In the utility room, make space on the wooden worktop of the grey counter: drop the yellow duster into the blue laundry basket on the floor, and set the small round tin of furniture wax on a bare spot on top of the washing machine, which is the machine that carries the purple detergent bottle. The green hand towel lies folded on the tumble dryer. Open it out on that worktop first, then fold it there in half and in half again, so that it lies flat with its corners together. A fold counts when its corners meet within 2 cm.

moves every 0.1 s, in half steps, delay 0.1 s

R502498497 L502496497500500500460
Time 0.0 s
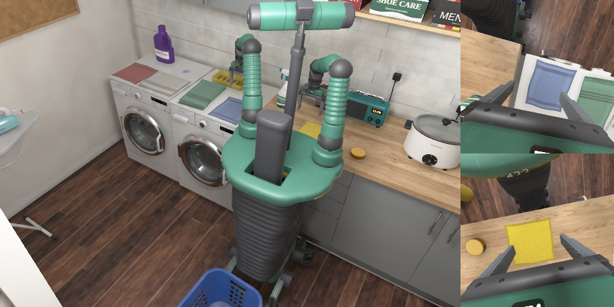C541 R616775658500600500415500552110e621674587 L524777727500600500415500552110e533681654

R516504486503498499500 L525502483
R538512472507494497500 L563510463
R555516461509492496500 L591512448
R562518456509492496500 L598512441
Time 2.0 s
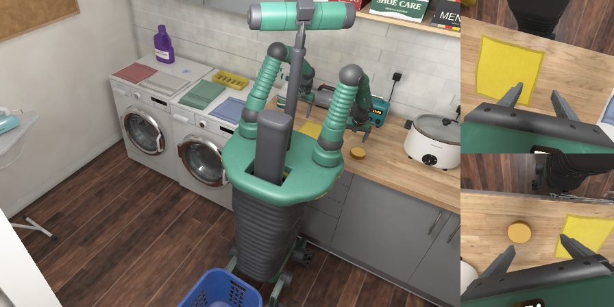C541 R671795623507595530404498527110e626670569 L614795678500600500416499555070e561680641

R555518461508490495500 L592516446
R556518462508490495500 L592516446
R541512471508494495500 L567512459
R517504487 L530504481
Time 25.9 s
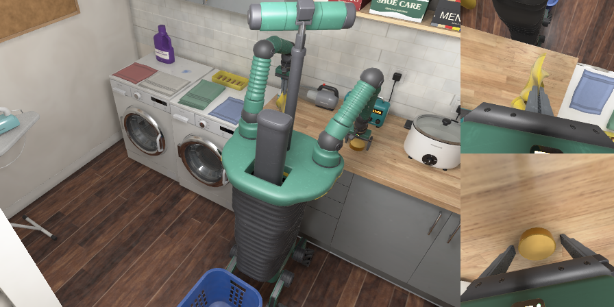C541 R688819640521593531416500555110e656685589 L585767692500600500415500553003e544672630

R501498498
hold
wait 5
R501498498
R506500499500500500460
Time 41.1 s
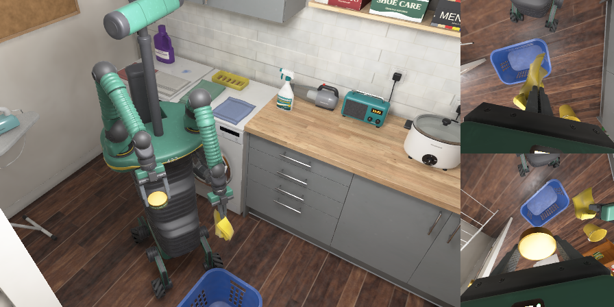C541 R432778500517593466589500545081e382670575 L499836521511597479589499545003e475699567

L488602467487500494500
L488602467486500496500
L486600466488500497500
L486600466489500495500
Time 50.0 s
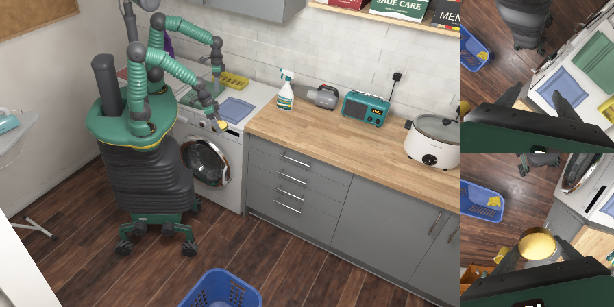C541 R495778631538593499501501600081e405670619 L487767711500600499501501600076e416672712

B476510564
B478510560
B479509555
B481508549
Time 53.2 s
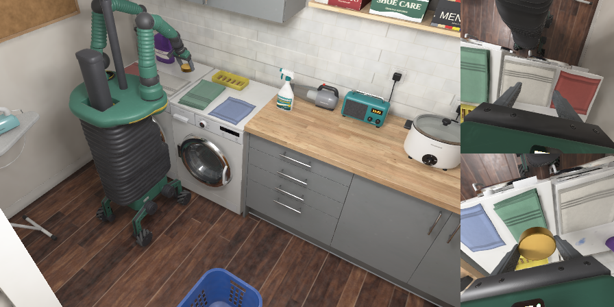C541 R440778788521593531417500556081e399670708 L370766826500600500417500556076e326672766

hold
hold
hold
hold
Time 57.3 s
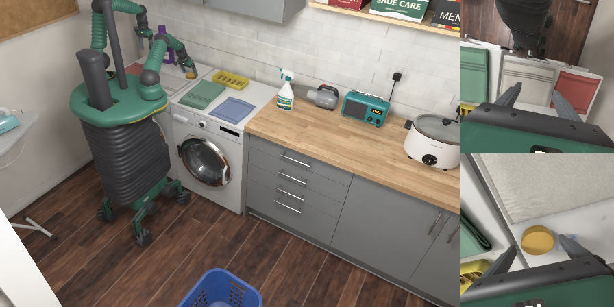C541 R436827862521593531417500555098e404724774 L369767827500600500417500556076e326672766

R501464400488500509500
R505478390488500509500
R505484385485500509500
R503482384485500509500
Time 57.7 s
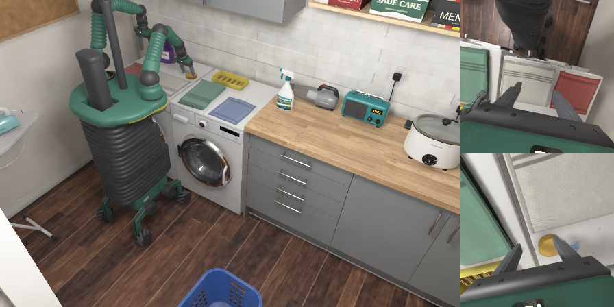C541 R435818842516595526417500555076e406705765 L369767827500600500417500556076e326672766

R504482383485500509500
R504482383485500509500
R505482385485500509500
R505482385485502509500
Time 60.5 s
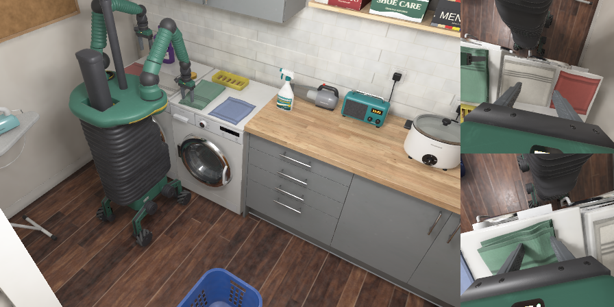C541 R438832777500600500417500555063e421693749 L369766827500600500417500556076e326672766

hold
R498504499500500500490
R498504499500500500490
R498504499499500502492
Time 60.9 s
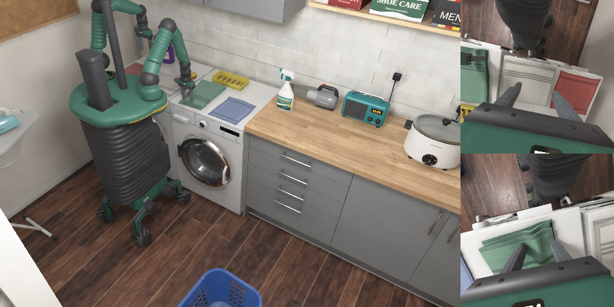C541 R438832777501600500417500555054e421692749 L369766827500600500417500556076e326672766

hold
R499504497502500501490
R499506497502500501490
R497506498499500502490
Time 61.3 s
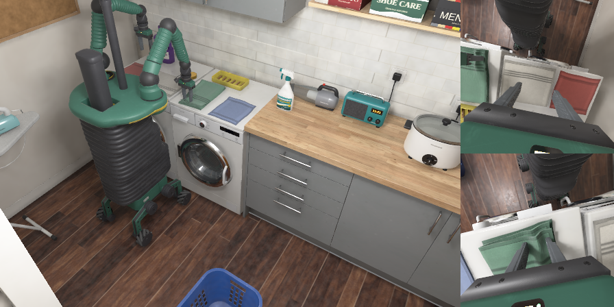C541 R438832777500600500417500555041e421692749 L369766827500600500417500556076e326672766

hold
hold
R499506497500500500500
R499506497500500500490
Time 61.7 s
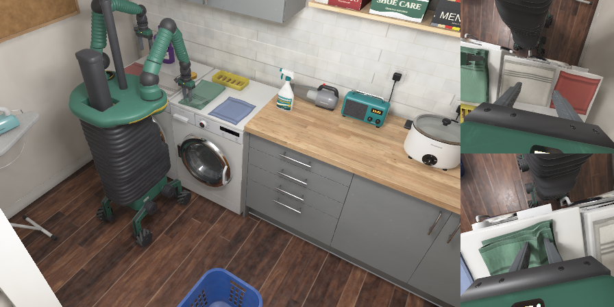C541 R438832777500600500417500555034e421693749 L369766827500600500417500556076e326672766

R499506497500500500490
R499506497499500502490
hold
hold
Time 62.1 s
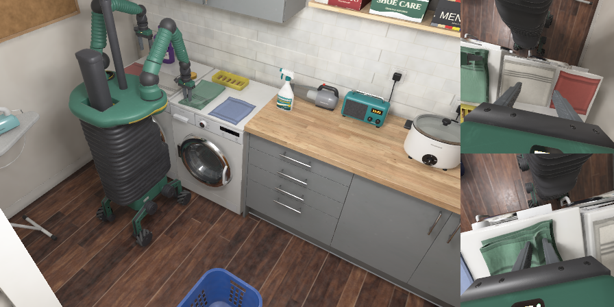C541 R438832777500600500417500555026e421693749 L369766827500600500417500556076e326672766

R500506496500500500497
R500506496500500500491
R500506496500500500491
R499506497500502500495
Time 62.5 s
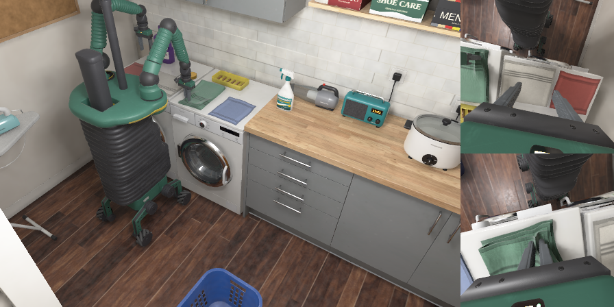C541 R438832777500600500416500555011e422693749 L369766827500600500417500556076e326672766

hold
hold
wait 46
R499502497
R499498497
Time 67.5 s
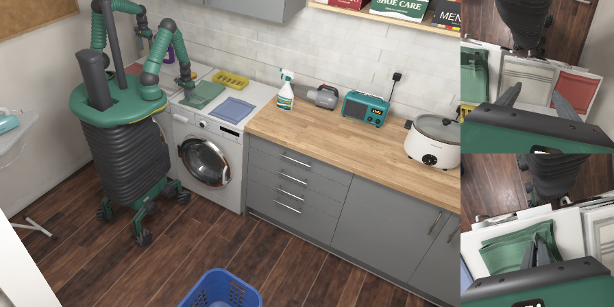C541 R438832777500600501417500556006e421693749 L369766827500600500417500556076e326672766

hold
hold
R511468493500492500500
R523434489500484500500
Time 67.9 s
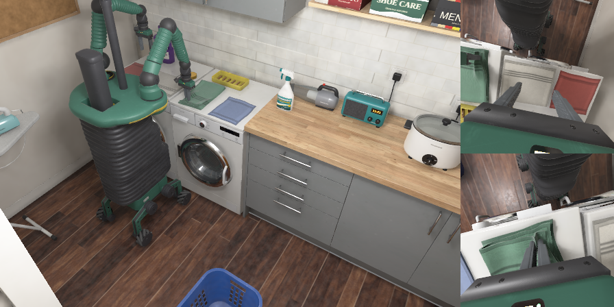C541 R438831777500600500417500555006e421692749 L369766827500600500417500556076e326672766

R534428486500480500500
R540440485499480502500
R549462486499476502500
R561486486500470500500
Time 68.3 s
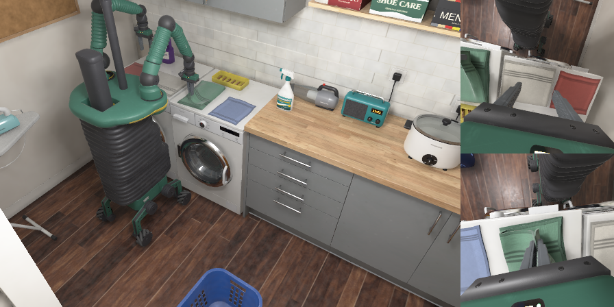C541 R446818775500600500409500542006e422685739 L369766827500600500417500556076e326672766

R572510483500466500500
R580522481498464499500
R580526481501464498500
R574524483501468498516
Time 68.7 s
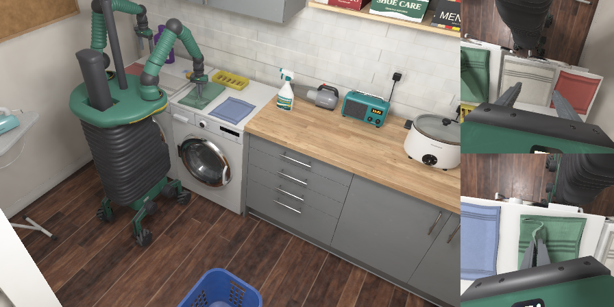C541 R461821771499600500402499518006e431688736 L369766827500600500417500556076e326672766

R555514487501480498500
R533502492501492498537
R521494497
R517486499
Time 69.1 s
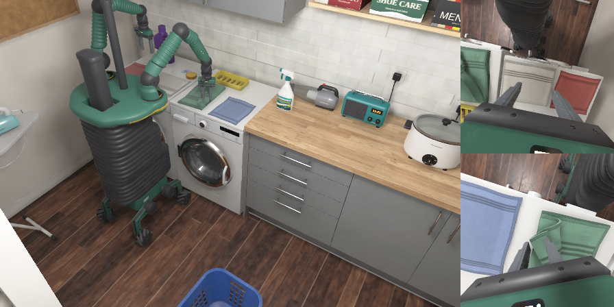C541 R472824769499600500400499506042e439693734 L369766827500600500417500556076e326672766

R507454500
R493422503500504500522
R467428508500512500500
R440454513498524499500
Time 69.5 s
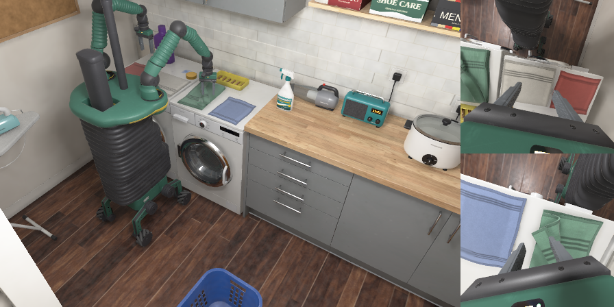C541 R473813770500600501400500508065e437689731 L370766827500600500417500556076e326672766

R422478520498532499500
R411492525500536500500
R409498526499538502500
R408498523499536502500
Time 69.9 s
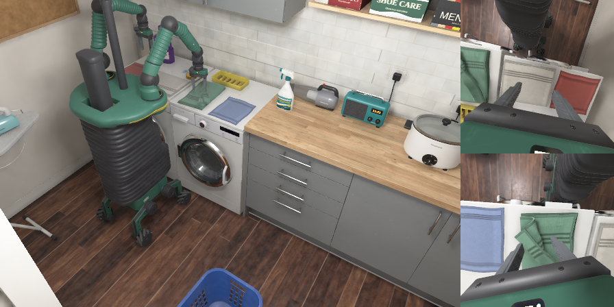C541 R456809774500600500405500531066e426683732 L369767827500600500417500556076e326672766

R409498521502536501500
R415498520502534501500
R445496513500522500500
hold
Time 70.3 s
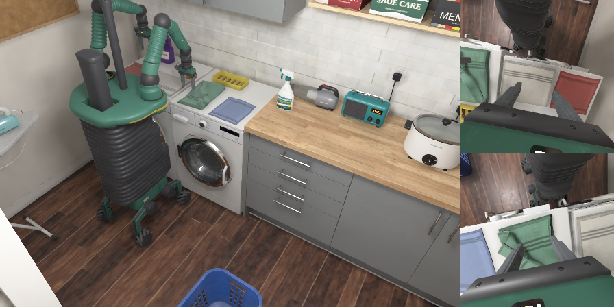C541 R438809779500600500416500554066e416681734 L369766827500600500417500556076e326672766

hold
hold
hold
hold
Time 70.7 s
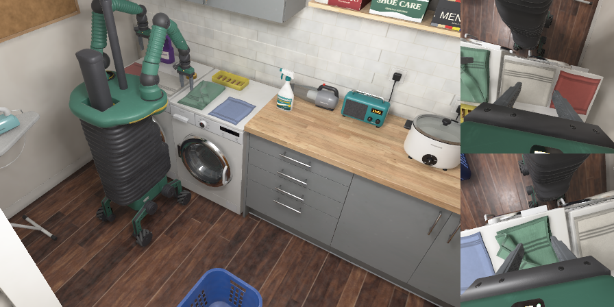C541 R438809779500600500417500555066e415680735 L369767827500600500417500556076e326672766

R495540504502500504500
R495580509505500508500
R497588508
R499574506502500504500
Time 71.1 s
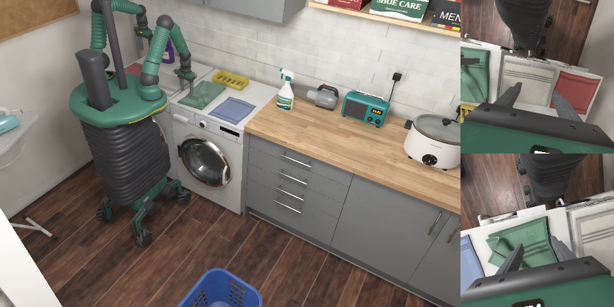C541 R437820780497600501417497555066e419685740 L369766827500600500417500556076e326672766

R497558501503500502500
R498542496503500499486
R501522494
R507506493500500500476
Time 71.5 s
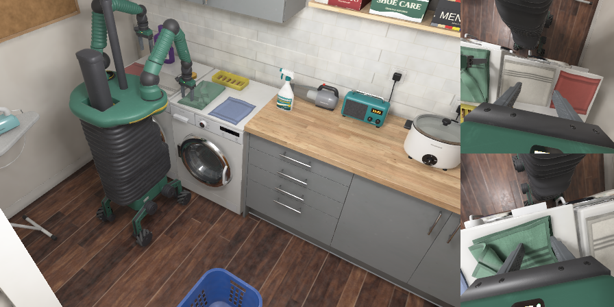C541 R437832781496600502417495555056e425693747 L369766827500600500417500556076e326672766

R510500492
R510500492502500501490
R512500491500500500490
R512500489500500500490
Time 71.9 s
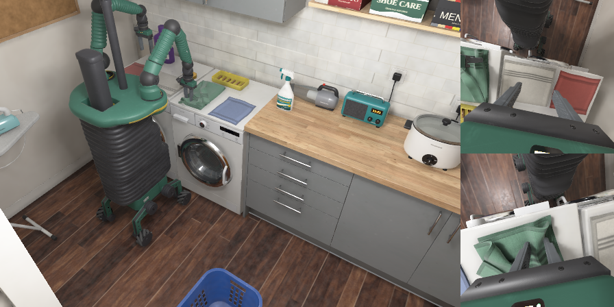C541 R439832780496600503417495555031e427694747 L369767827500600500417500556076e326672766

R512500489500500500490
R512500489500500500490
R515502488500500500490
R514502490500500500490
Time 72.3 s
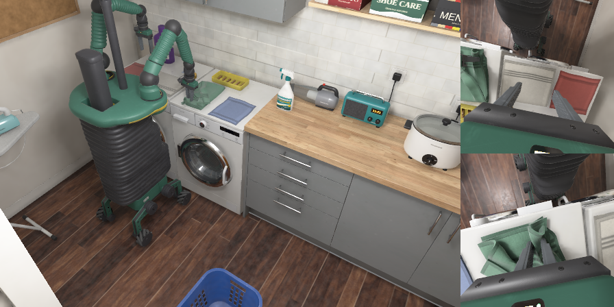C541 R441832778496600503417495555019e429693746 L369767827500600500417500556076e326672766

R510500492500500500491
R505498496498500499492
R502498497498500499492
R500500496500500500492
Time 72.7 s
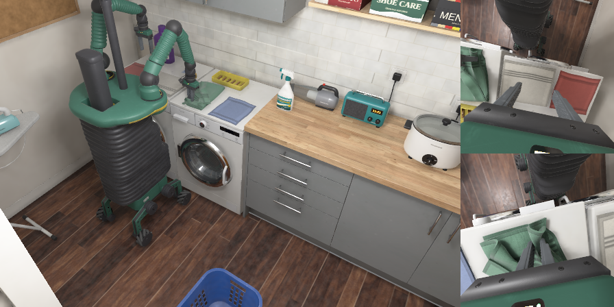C541 R443832777495600503417495555016e430693745 L369767827500600500417500556076e326672766

hold
hold
R499502497
R499504497498500499510
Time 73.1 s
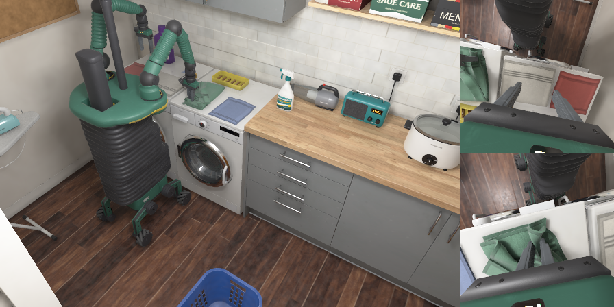C541 R443832777495600503417494555016e430693744 L369766827500600500417500556076e326672766

R494504501
R490504505500500500509
R486502508
R483502508500500500517
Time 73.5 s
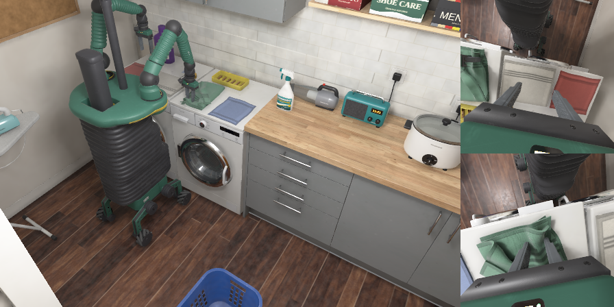C541 R442832778496600503417495555034e429694746 L369766827500600500417500556076e326672766

R482502510
R484502507500500500521
R483502508
R486498508
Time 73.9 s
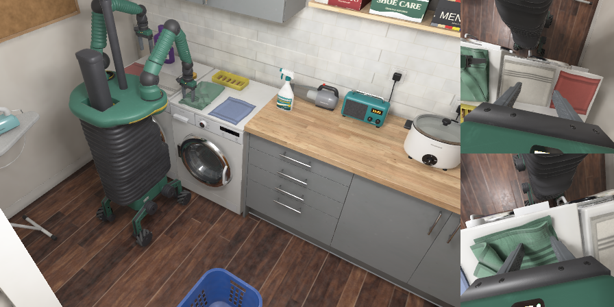C541 R438833780496600502417495555068e427694747 L369766827500600500417500556076e326672766

R490476505
R494452501502500501497
R497434498500500500500
R498424499499500497500
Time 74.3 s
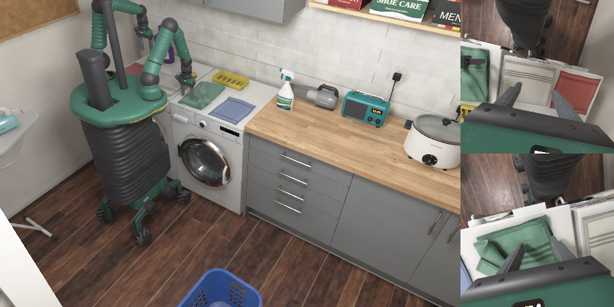C541 R437826781496600503417495555065e424691745 L369767827500600500417500556076e326672766

R501418498496500495500
R501420498494500494500
R500448500
R500480500
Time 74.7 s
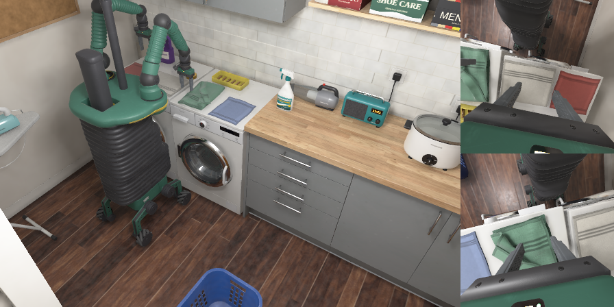C541 R437810781500600501417500555065e416682737 L369766827500600500417500556076e326672766

hold
hold
hold
hold
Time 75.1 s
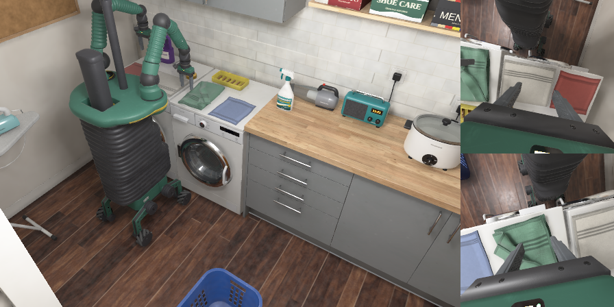C541 R437810781500600500417500555065e415681736 L369767827500600500417500556076e326672766

R501540494
R504582490
R504590490
R503574495
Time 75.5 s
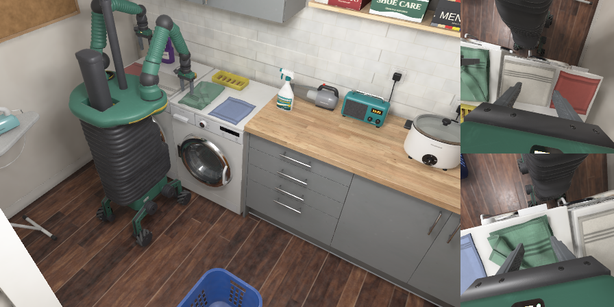C541 R438821780500600500417500555065e418685741 L369766827500600500417500556076e326672766

R500556496
R498542496
R498522496
hold
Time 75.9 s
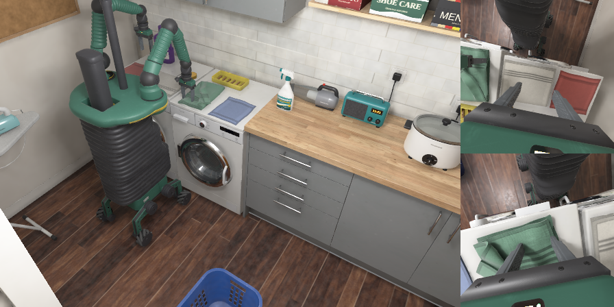C541 R438833780500600500417500555065e423693749 L369766827500600500417500556076e326672766

R498500499
R498502499500500500490
R498502499500500500490
R498500499500500500490
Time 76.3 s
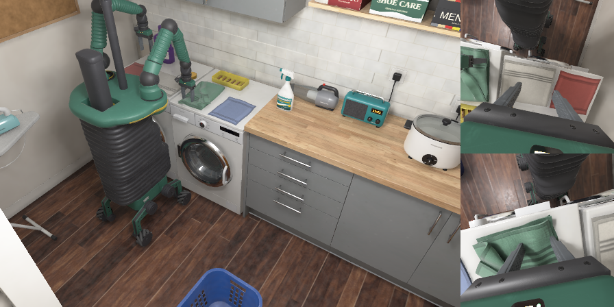C541 R438833780500600500417500555056e423694750 L369766827500600500417500556076e326672766

hold
hold
hold
R499502497500500500490
R499502497500500500490
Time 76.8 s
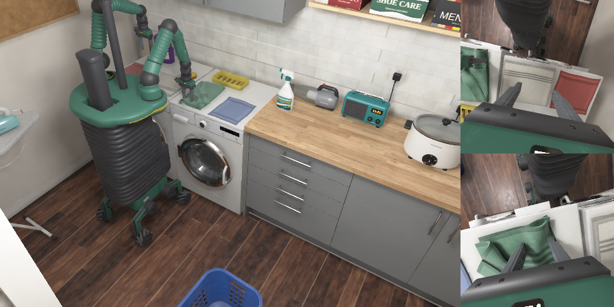C541 R438833780500600500417500555053e422694750 L369766827500600500417500556076e326672766

R499502497502500501496
hold
hold
hold
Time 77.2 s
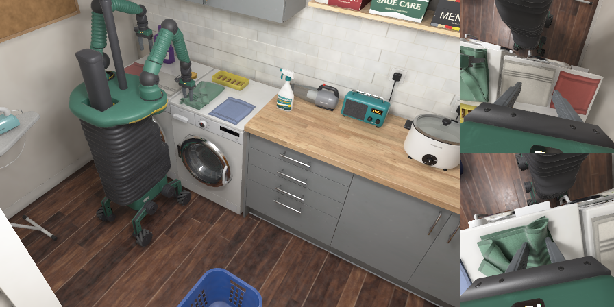C541 R438833780500600500417500555041e423694750 L369766827500600500417500556076e326672766

R498502499500500500490
R498502499500500500490
R499502497500500500494
hold
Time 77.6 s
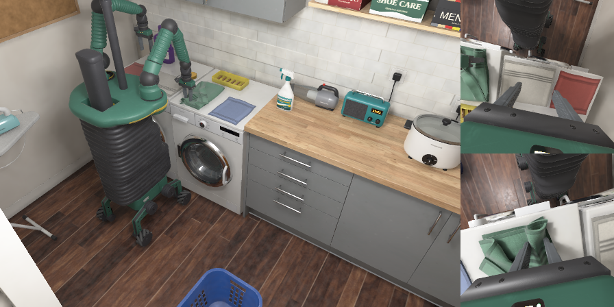C541 R438833780500600500417500555033e423694750 L369766827500600500417500556076e326672766

hold
R498502499
R498502499499500502490
R498504499499500502490
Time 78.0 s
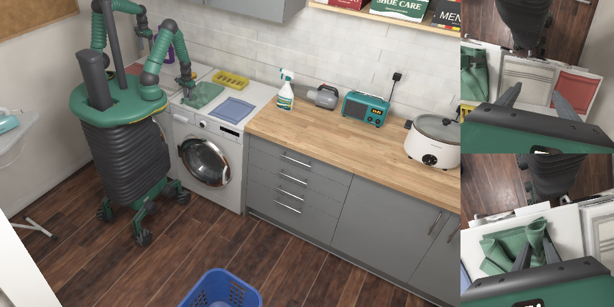C541 R438833780500600500417500555029e423694750 L369766827500600500417500556076e326672766

R498504499500500500491
hold
R498504499500500500491
R498504499500500500491
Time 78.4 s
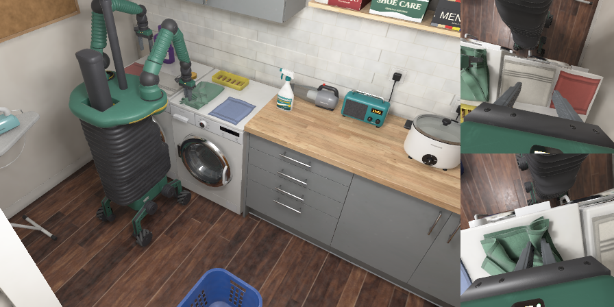C541 R438833780500600500417500555019e423694750 L369766827500600500417500556076e326672766

R498504499500500500491
R498500499500500500491
R498496499500500500491
hold
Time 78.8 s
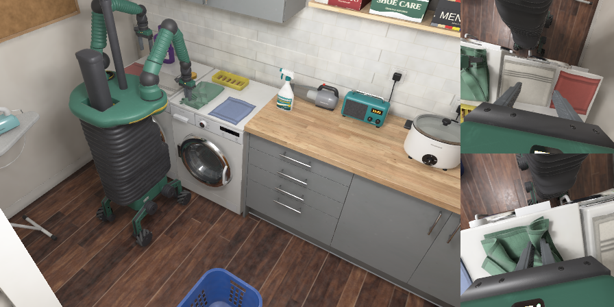C541 R438833780500600500417500556017e422694750 L369766827500600500417500556076e326672766

hold
hold
R496478500
R496458500
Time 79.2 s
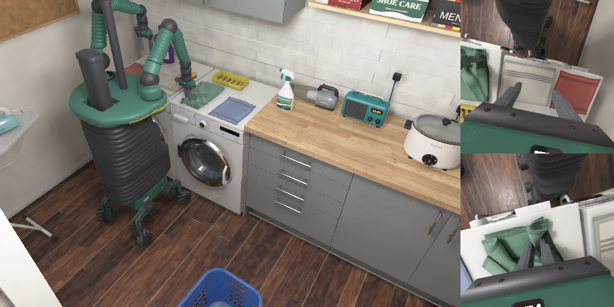C541 R438832780501600500417501556016e422694750 L369766827500600500417500556076e326672766

R497448498
R499450497
R499468497
hold
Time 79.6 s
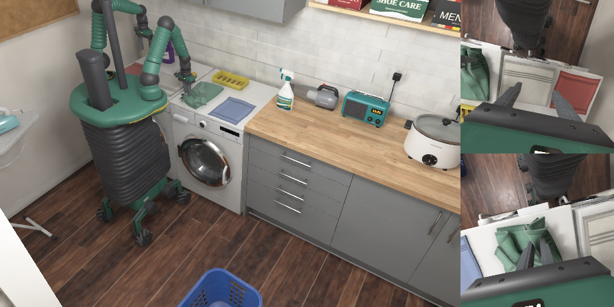C541 R438823780501600500417500556016e419688744 L369766827500600500417500556076e326672766

R498496499
hold
hold
hold
hold
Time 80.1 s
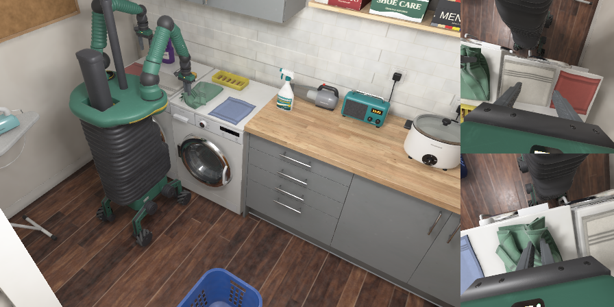C541 R438822780500600500417500556016e419687743 L369767827500600500417500556076e326672766

R501516498
R501534498
R501540498502500501500
R501538498
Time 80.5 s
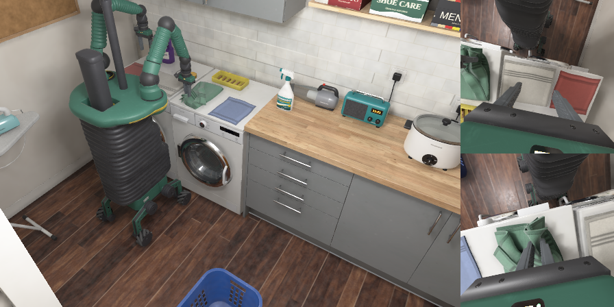C541 R438826780500600500417500556016e420689746 L369766827500600500417500556076e326672766

R498530499
R498522499500500500510
R498512499
hold
